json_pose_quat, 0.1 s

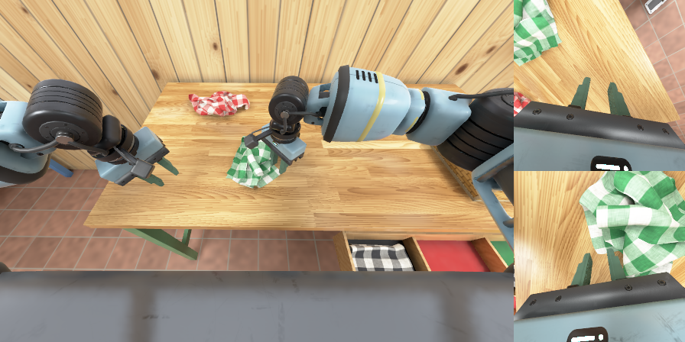R 506 -63 846, 0 0 -100, 80 60 0, 28. L 434 224 899, 17 -17 -97, -61 76 -24, 33. Base. Head 0 55. Camera 203 0 1250, 57 0 -82, 0 -100 0
{"right": {"position": [0.506, -0.063, 0.846], "rotation": [0.000, -0.445, -0.896, 0.001], "gripper": 0.028}, "left": {"position": [0.434, 0.224, 0.899], "rotation": [0.053, -0.331, 0.936, -0.107], "gripper": 0.033}, "base": [0.000, 0.000, 0.000], "head": [0.001, 0.960]}

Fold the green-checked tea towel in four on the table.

{"right": {"position": [0.505, -0.056, 0.842]}, "left": {"position": [0.429, 0.235, 0.906], "rotation": [0.066, -0.391, 0.908, -0.135], "gripper": 0.040}}
